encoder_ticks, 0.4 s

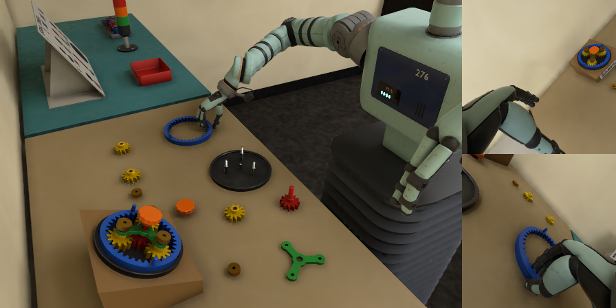R joints -9 76 -3 124 54 -62 68, 404 -411 14, 8 -1 -100, 99 -13 8, 15, tips 13 25 104, 18 53 105, 4 51 105. L joints 87 94 -41 109 127 -109 75, 452 332 374, 0 0 -100, -100 0 0, 81, tips 13 10 103, 18 -89 104, 3 -90 105. Torso joints 265. Base. Camera 765 490 620, -35 -72 -60, -90 44 0
1947,2909,2019,3461,2667,1338,2822,15,13,25,104,18,53,105,4,51,105,3034,3114,1582,3286,3496,811,2899,81,13,10,103,18,-89,104,3,-90,105,265,0,0,2048

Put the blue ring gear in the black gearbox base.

1948,2910,2019,3462,2669,1337,2823,0,13,30,104,18,48,104,4,48,105,3035,3114,1582,3286,3496,811,2899,81,13,10,103,18,-89,104,3,-90,105,265,0,0,2048
